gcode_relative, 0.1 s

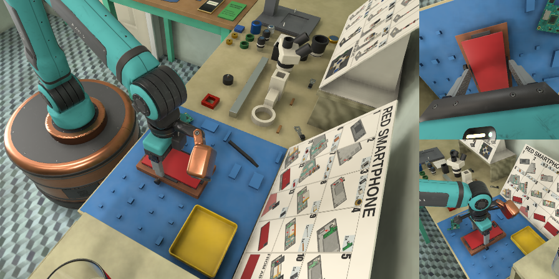R 726 -136 44, 0 0 -100, -7 100 0, 84. Camera 1005 -427 639, -30 53 -80, 86 52 2

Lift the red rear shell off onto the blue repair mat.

G91 G1 X0.0 Y0.0 Z-0.7
